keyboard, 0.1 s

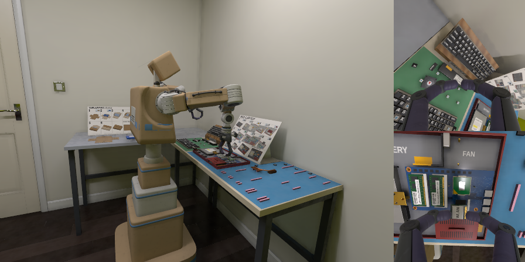R 187 352 1067, 1 100 0, 43 0 -90, 24, tips 0 -22 130, 0 19 130. L 39 191 1615, 63 77 11, 74 -55 -37, 4, tips 0 11 130, 0 -10 131. Base. Camera 400, 1 19 98, 100 -4 0

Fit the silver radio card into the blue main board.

R> d1 x15 L> d1
